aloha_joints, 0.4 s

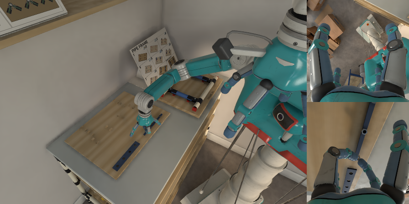R joints 15 56 -21 95 57 -90 -63, 397 -452 842, 0 0 -100, 12 99 0, 5, tips 0 -9 111, 84 0 118, 0 9 111, -80 0 120. L joints 132 19 -76 41 -57 115 -31, 417 -17 1391, 0 0 -100, 0 -100 0, 126, tips 0 73 123, 73 0 123, 0 -73 123, -73 0 123. Torso joints 523. Base. Camera 679 60 1616, -39 -60 -70, -84 54 0
[2.305, 0.325, -1.326, 0.724, -0.988, 2.003, -0.535, 1.00, 0.000, 0.073, 0.123, 0.073, 0.000, 0.123, 0.000, -0.073, 0.123, -0.073, 0.000, 0.123, 0.268, 0.973, -0.360, 1.664, 1.000, -1.566, -1.096, 0.04, 0.000, -0.009, 0.111, 0.084, 0.000, 0.118, 0.000, 0.009, 0.111, -0.080, 0.000, 0.120, 0.523, 0.000, 0.000, 0.000]

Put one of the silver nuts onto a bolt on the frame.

[2.305, 0.324, -1.326, 0.722, -0.988, 2.003, -0.535, 1.00, 0.000, 0.073, 0.123, 0.073, 0.000, 0.123, 0.000, -0.073, 0.123, -0.073, 0.000, 0.123, 0.301, 1.051, -0.293, 1.771, 1.098, -1.684, -1.043, 0.00, 0.000, -0.006, 0.108, 0.080, 0.000, 0.120, 0.000, 0.004, 0.107, -0.079, 0.000, 0.120, 0.523, 0.000, 0.000, 0.000]
